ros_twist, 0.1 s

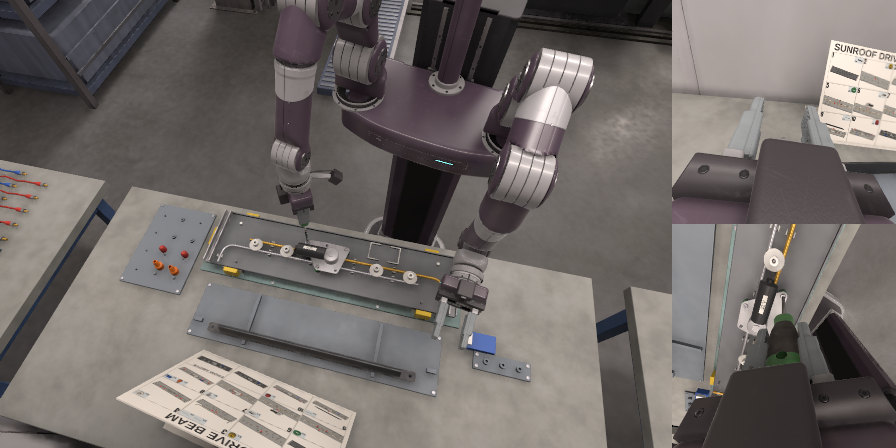R 364 -203 215, 0 0 -100, -74 -67 0, 31. L 506 214 219, 100 6 -7, 6 -100 0, 45. Base. Camera 768 104 1015, -44 -23 -87, -43 90 -2

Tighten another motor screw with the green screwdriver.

right_twist: {linear: {x: 0.010, y: 0.003, z: 0.000}, angular: {x: 0.04, y: 0.08, z: 1.92}}
right_gripper: {position: 0.000}
left_twist: {linear: {x: 0.000, y: 0.000, z: 0.000}, angular: {x: 0.00, y: 0.00, z: 0.00}}
left_gripper: {position: 0.045}
cmd_vel: {linear: {x: 0.000, y: 0.000}, angular: {z: 0.00}}
